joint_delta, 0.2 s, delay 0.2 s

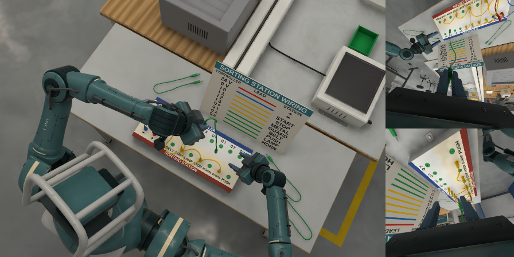R joints 82 81 -94 109 120 -55 -61, 420 -283 221, 17 62 -76, -96 27 0, 49. L joints 134 2 -86 84 110 -79 53, 385 -137 545, 42 -30 -86, 57 82 0, 10. Torso joints 474. Base. Camera 110 -253 1511, 25 13 -96, 49 -87 1

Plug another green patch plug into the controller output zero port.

L500500500500500500500490
